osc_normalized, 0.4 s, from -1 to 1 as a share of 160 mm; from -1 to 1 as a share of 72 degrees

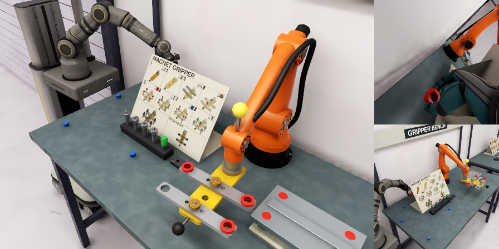R 603 198 64, 0 0 -100, 99 -15 0, 29, tips 13 17 104, 18 58 105, 3 59 105. Base. Camera 1367 -777 782, -48 64 -60, 80 61 1

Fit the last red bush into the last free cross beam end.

[-0.317, -0.045, 0.107, 0.000, 0.000, 0.000, 0.64, 0.000, 0.000, 0.000, 0.000, 0.000, 0.000, 0.000, 0.000, 0.000, 0.000, 0.000, 0.000]
